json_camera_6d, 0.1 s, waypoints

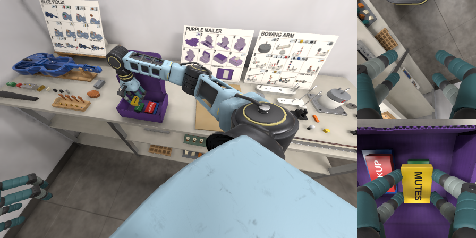R -224 -103 631, 1 58 81, -98 -14 11, 34, tips 18 -24 130, 19 26 131, -19 26 131, -19 -25 131. L -372 208 298, 9 49 87, -69 66 -29, 50, tips 19 33 131, 19 -33 131, -19 -33 131, -19 33 131. Base. Head -45 55. Camera 541, 0 -57 -82
{"right": {"position": [-0.224, -0.103, 0.631], "rotation": [-0.183, 0.798, -0.574, -0.983, -0.144, 0.113], "gripper": 0.034, "thumb": [0.018, -0.024, 0.130], "index": [0.019, 0.026, 0.131], "middle": [-0.019, 0.026, 0.131], "ring": [-0.019, -0.025, 0.131]}, "left": {"position": [-0.372, 0.208, 0.298], "rotation": [0.713, 0.575, -0.401, -0.695, 0.656, -0.295], "gripper": 0.050, "thumb": [0.019, 0.033, 0.131], "index": [0.019, -0.033, 0.131], "middle": [-0.019, -0.033, 0.131], "ring": [-0.019, 0.033, 0.131]}, "base": [0.000, 0.000, 0.000], "head": [-0.793, 0.959]}

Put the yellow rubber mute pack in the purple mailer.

{"right": {"position": [-0.225, -0.086, 0.662], "rotation": [-0.185, 0.803, -0.566, -0.983, -0.153, 0.104], "gripper": 0.020, "thumb": [0.018, -0.010, 0.126], "index": [0.019, 0.003, 0.124], "middle": [-0.019, 0.004, 0.124], "ring": [-0.019, -0.004, 0.124]}, "left": {"position": [-0.371, 0.208, 0.298], "rotation": [0.713, 0.575, -0.400, -0.695, 0.655, -0.297], "gripper": 0.051, "thumb": [0.019, 0.033, 0.131], "index": [0.019, -0.034, 0.132], "middle": [-0.019, -0.033, 0.131], "ring": [-0.019, 0.033, 0.131]}, "base": [0.000, -0.001, 0.001], "head": [-0.790, 0.959]}
